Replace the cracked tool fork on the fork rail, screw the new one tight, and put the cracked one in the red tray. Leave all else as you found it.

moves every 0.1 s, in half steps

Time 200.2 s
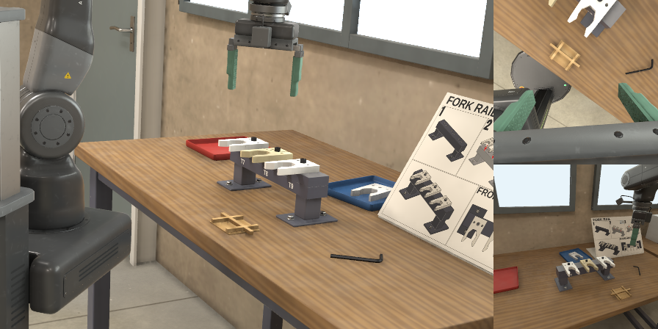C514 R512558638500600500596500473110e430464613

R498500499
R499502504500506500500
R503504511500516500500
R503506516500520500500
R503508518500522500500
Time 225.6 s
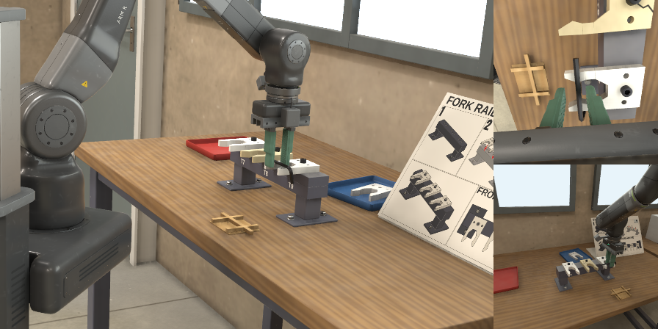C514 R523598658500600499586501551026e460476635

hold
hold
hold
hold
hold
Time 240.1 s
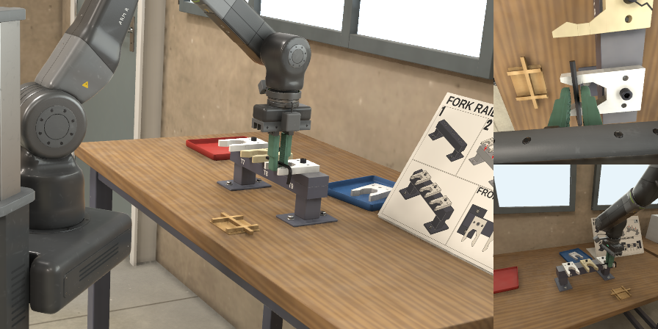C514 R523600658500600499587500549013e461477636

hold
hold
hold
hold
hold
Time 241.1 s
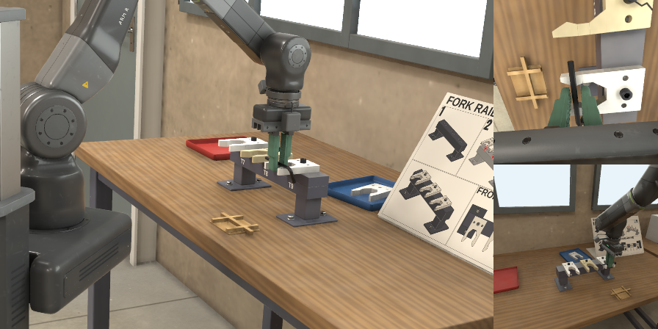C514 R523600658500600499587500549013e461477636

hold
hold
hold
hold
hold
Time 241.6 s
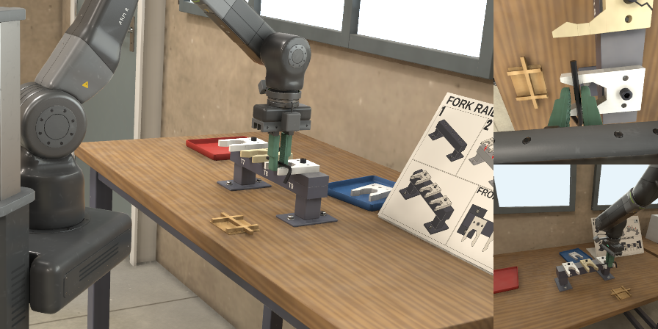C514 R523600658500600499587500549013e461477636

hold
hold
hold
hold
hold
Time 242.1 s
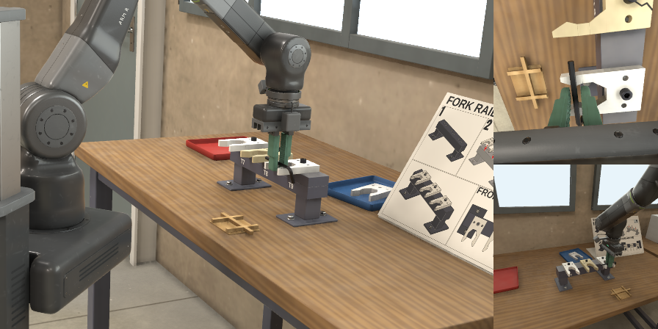C514 R523600658500600499587500549013e461477636

hold
hold
hold
hold
hold
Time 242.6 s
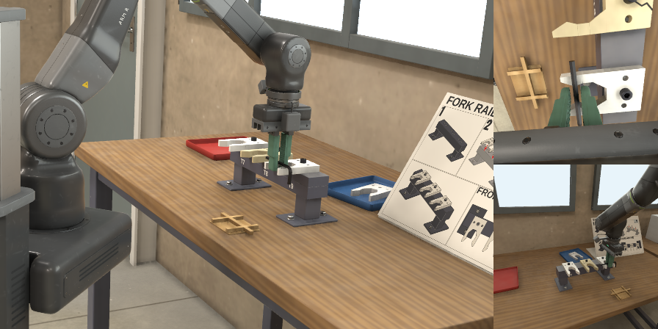C514 R523600658500600499587500549013e461477636

hold
hold
hold
hold
hold
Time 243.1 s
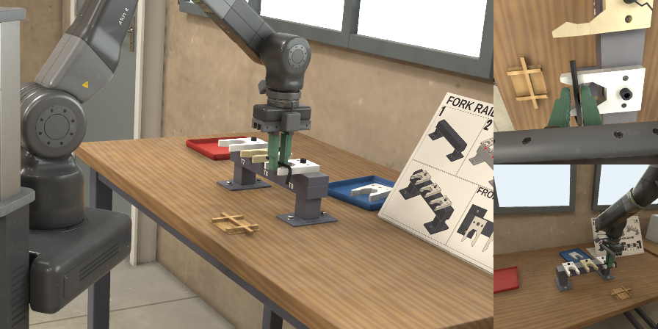C514 R523600658500600499587500549013e461477636

hold
hold
hold
hold
hold
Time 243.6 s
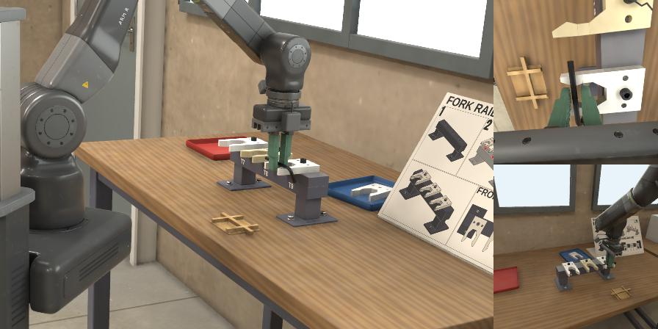C514 R523600658500600499587500549013e461477636

hold
hold
hold
hold
hold
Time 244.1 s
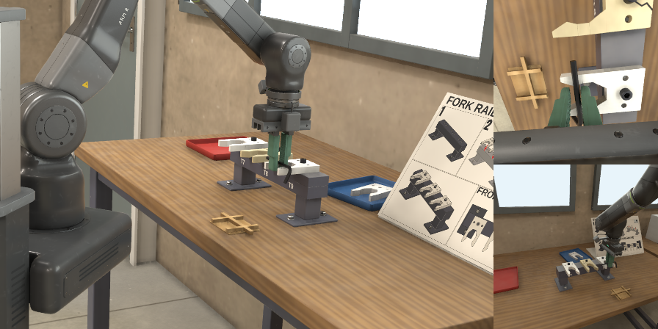C514 R523600658500600499587500549013e461477636

hold
hold
hold
hold
hold
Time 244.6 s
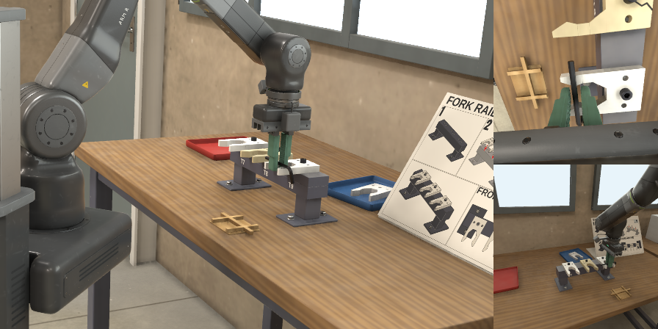C514 R523600658500600499587500549013e461477636

hold
hold
hold
hold
hold
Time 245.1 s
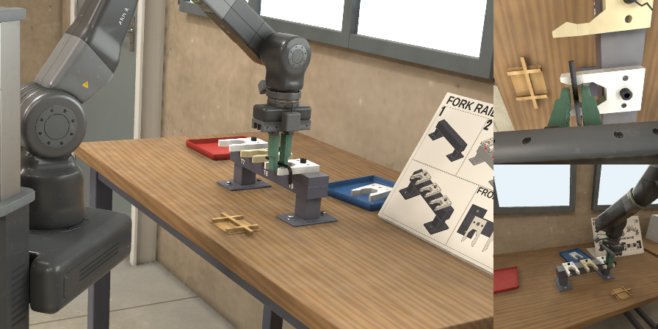C514 R523600658500600499587500549013e461477636

hold
hold
hold
hold
hold
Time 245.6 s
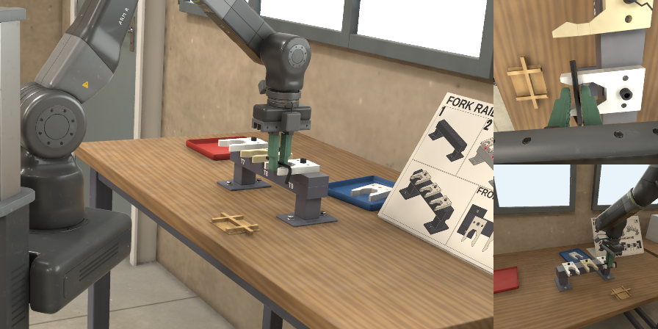C514 R523600658500600499587500549013e461477636

hold
hold
hold
hold
hold
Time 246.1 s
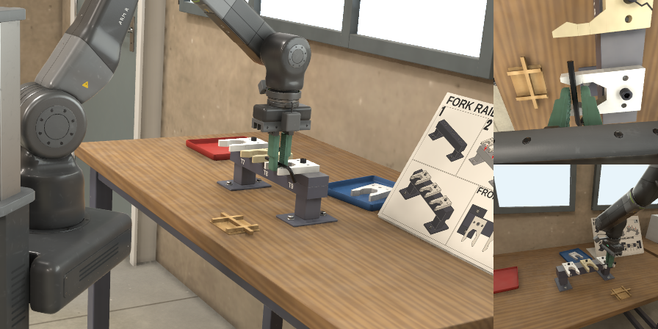C514 R523600658500600499587500549013e461477636

hold
hold
hold
hold
hold
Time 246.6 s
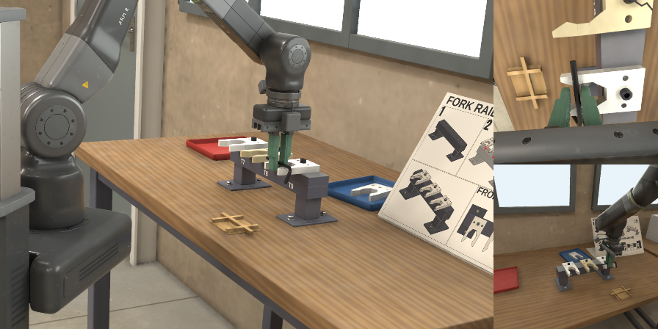C514 R523600658500600499587500549013e461477636

hold
hold
hold
hold
hold
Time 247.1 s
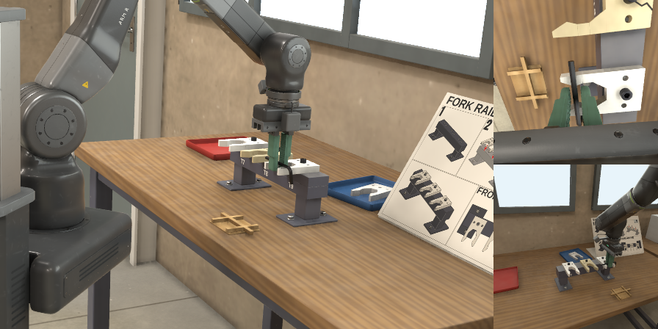C514 R523600658500600499587500549013e461477636

hold
hold
hold
hold
hold
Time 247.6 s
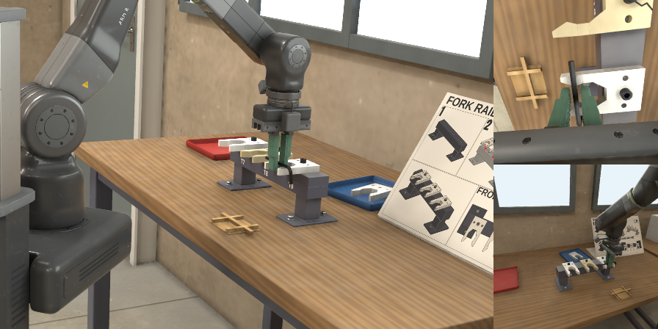C514 R523600658500600499587500549013e461477636

hold
hold
hold
hold
hold
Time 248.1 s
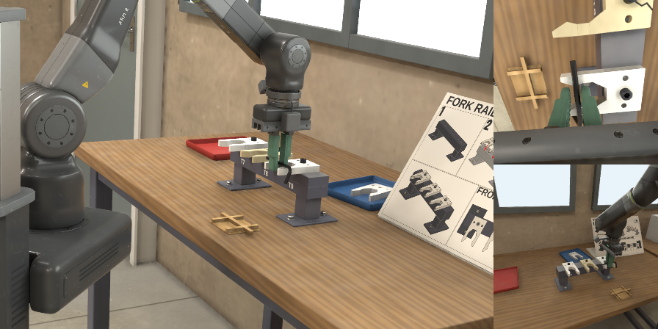C514 R523600658500600499587500549013e461477636

hold
hold
hold
hold
hold
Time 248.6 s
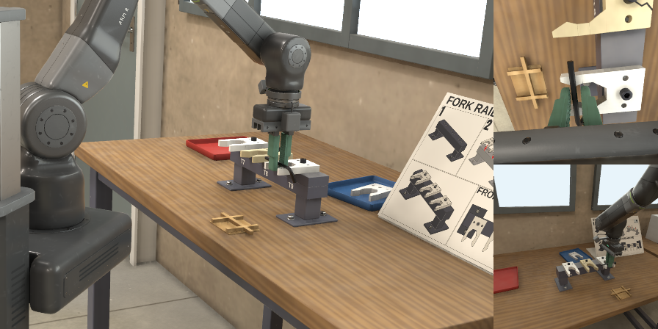C514 R523600658500600499587500549013e461477636

hold
hold
hold
hold
hold
